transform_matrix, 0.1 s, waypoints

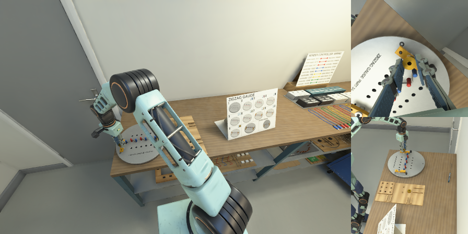R 485 369 64, 0 0 -100, 57 82 0, 27. Base. Camera 1 119 695, 71 -15 -69, -20 -98 0
matrix: -0.820 0.572 -0.003 0.485 0.572 0.820 0.003 0.369 0.005 0.001 -1.000 0.064; gripper: 0.027
base: 0.000 0.000 0.000

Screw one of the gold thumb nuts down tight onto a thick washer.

matrix: -0.468 0.884 0.007 0.487 0.884 0.468 0.000 0.369 -0.003 0.006 -1.000 0.068; gripper: 0.017
